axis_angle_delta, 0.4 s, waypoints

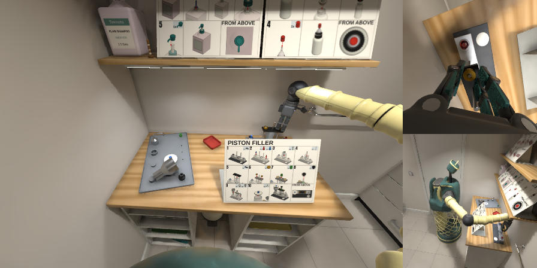R 844 -480 170, 0 0 -100, -81 59 0, 31. Base. Camera 137 1 641, 79 2 -61, 3 -100 0

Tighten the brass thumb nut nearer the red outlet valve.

position: -0.1 -0.4 1.2; rotation: 0.00 0.00 1.00 11.0
base: 0.0 0.0 0.0
